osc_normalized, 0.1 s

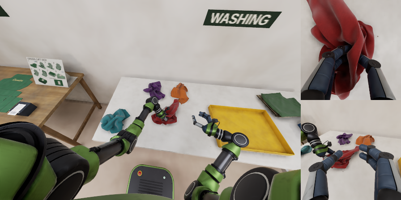R 495 -259 241, 85 46 -25, 47 -88 0, 40, tips 0 -29 145, 12 28 147, -12 28 147. L 570 -67 34, 23 -44 -87, -89 -46 0, 0, tips 0 6 146, 12 -6 148, -12 -6 147. Base. Head 8 52. Camera 108 9 862, 61 9 -79, 14 -99 0

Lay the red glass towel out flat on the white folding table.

[0.000, 0.000, 0.000, 0.000, 0.000, 0.000, 0.37, 0.000, 0.000, 0.000, 0.000, 0.000, 0.000, 0.000, 0.000, 0.000, 0.000, 0.000, 0.051, -0.012, -0.008, 0.007, 1.00, 0.000, 0.000, 0.000, 0.000, 0.000, 0.000, 0.000, 0.000, 0.000, 0.000, 0.000, 0.000, 0.000, 0.000]
